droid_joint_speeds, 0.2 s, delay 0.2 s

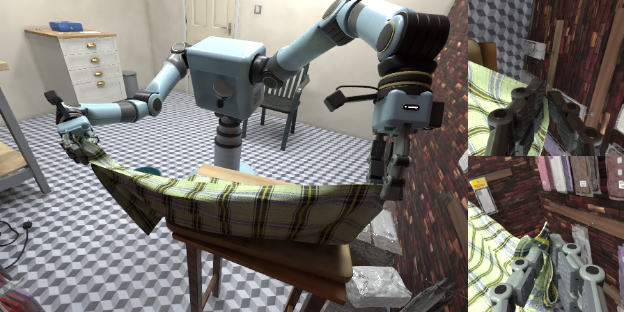R joints 73 -11 46 74 -60 120, 787 80 898, 40 92 -1, 90 -39 -20, 3. L joints -22 140 56 149 -49 79, 663 635 967, 51 18 -84, 84 14 53, 2. Torso joints 185. Camera 996 544 1174, -75 -38 -54, -49 87 7

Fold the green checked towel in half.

[-0.30, 0.04, 0.39, 0.01, -0.20, -0.58, 1.00, 0.23, -0.22, 0.42, -0.36, -0.13, 0.22, 1.00, 0.000]
